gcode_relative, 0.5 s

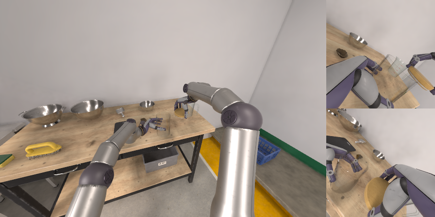R 554 -487 170, 8 -4 -100, 100 2 8, 90, tips 17 0 137, 27 105 138, 5 107 138, -16 101 134. L 598 -358 85, -30 -91 -27, -95 31 0, 93, tips 17 1 137, 28 -109 139, 5 -108 138, -17 -105 134. Camera 48 -46 571, 75 -44 -49, -50 -86 0

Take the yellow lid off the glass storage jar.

T1 G91 G1 X13.6 Y-6.6 Z-108.1 A2.4 B4.9 C-0.9 S75.3
T2 G91 G1 X-0.1 Y-0.1 Z0.0 A0.0 B0.0 C0.0 S78.1
T2 M100 (ring) 0.0 0.1 0.0
